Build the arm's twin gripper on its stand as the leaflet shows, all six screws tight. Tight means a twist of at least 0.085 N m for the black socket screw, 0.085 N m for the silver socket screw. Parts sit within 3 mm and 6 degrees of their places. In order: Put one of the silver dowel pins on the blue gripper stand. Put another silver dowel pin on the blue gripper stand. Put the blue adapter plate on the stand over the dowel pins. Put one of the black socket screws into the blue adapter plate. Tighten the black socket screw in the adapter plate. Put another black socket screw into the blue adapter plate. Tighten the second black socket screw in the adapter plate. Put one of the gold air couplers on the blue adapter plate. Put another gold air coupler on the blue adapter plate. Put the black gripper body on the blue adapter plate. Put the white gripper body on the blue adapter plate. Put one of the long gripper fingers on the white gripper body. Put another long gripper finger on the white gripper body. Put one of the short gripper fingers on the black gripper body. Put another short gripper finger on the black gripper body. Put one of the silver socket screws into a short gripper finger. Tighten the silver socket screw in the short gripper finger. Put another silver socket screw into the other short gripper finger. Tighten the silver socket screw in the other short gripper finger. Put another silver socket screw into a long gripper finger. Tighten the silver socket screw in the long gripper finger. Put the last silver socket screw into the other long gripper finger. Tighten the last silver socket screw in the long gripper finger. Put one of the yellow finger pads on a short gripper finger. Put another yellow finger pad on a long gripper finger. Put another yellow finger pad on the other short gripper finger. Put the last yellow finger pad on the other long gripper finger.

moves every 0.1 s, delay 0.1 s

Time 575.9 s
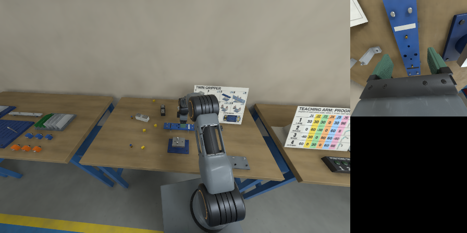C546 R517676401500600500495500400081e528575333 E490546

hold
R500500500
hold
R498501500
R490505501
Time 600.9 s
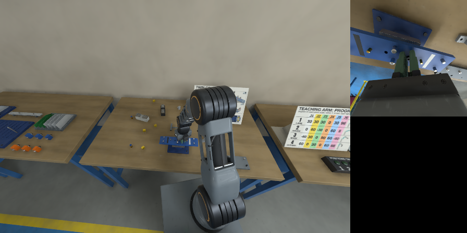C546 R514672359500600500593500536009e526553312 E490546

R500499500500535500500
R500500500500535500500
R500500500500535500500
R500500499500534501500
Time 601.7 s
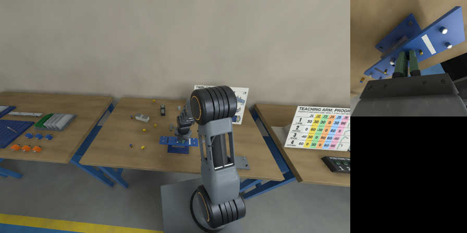C546 R514672359500600500585500448009e526553312 E490546

R500500500500501500500
hold
hold
R500500500500500500510
R500500500500500500507
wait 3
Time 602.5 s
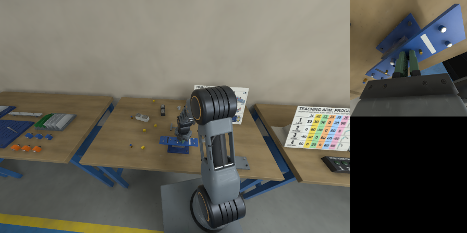C546 R514672359500600500584500446009e526553312 E490546

hold
R500500500500490500500
R500500500500472500500
R500500500500459500500
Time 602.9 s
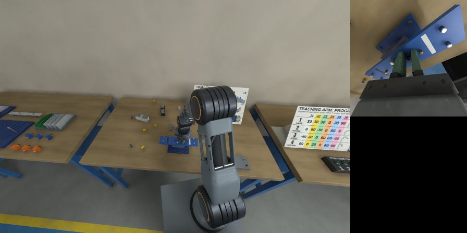C546 R514673359500600500587500451016e526553312 E490546

R500499500500455500500
R500499500500453500500
R501500500500453500500
R501500500500464500500
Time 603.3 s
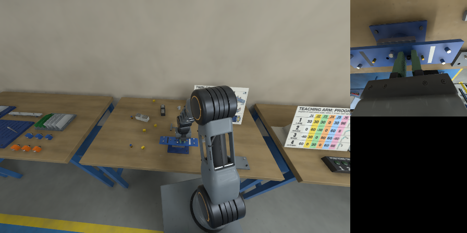C546 R514672359500600500599500512016e526553312 E490546

R500500500500482500500
hold
hold
hold
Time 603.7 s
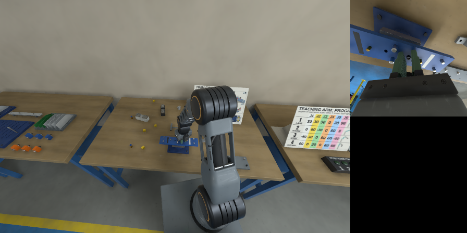C546 R514672359500600499590501543016e526553312 E490546

R500500500500500500484
hold
hold
hold
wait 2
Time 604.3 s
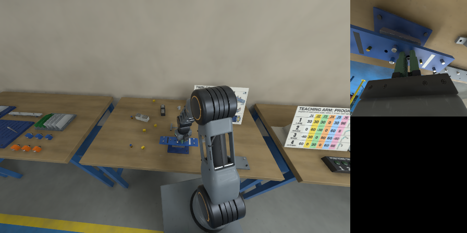C546 R514672359500600499590501543009e526553312 E490546

R500500500500507500500
R500500500500521500500
R500500500500531500500
R500500500500535500500
